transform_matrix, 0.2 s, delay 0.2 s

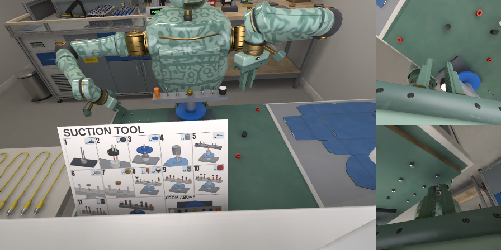R 312 -329 48, -43 33 -84, -61 -79 1, 12. L 420 196 216, 0 0 -100, 50 -86 1, 25. Base. Camera 986 -5 577, -72 -2 -70, 2 100 -5
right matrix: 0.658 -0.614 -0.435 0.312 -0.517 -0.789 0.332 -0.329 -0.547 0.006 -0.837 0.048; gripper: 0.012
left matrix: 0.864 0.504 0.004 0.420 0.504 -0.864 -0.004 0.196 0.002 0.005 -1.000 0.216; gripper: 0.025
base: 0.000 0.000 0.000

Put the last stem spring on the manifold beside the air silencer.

right matrix: 0.814 -0.224 -0.536 0.319 -0.192 -0.975 0.116 -0.300 -0.548 0.009 -0.836 0.134; gripper: 0.000
left matrix: 0.864 0.504 0.004 0.420 0.504 -0.864 -0.004 0.197 0.002 0.006 -1.000 0.216
